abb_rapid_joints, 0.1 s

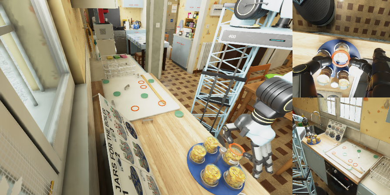R joints -52 87 -61 107 94 61 -105, 652 60 108, -2 -2 -100, 64 77 -3, 47, tips 0 -38 160, 30 105 172, 0 33 160, -30 95 176. Torso joints 874. Camera 1113 -154 589, -75 -34 -57, -43 90 2
MoveAbsJ [-52.3,86.7,-60.7,107.3,94.3,60.9,-105.4], vmax, fine, tool0;
g_MoveTo 47.0;
Set_thumb [0.0,-37.7,160.3];
Set_index [30.3,105.1,172.2];
Set_middle [0.0,32.6,160.5];
Set_ring [-30.3,95.4,176.2];
Set_torso [874.2];

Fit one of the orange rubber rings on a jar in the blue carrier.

MoveAbsJ [-52.2,86.9,-60.5,107.1,94.5,60.7,-105.5], vmax, fine, tool0;
g_MoveTo 32.2;
Set_thumb [0.0,-33.9,159.2];
Set_index [30.3,108.2,170.1];
Set_middle [0.0,26.1,158.4];
Set_ring [-30.3,95.3,176.3];
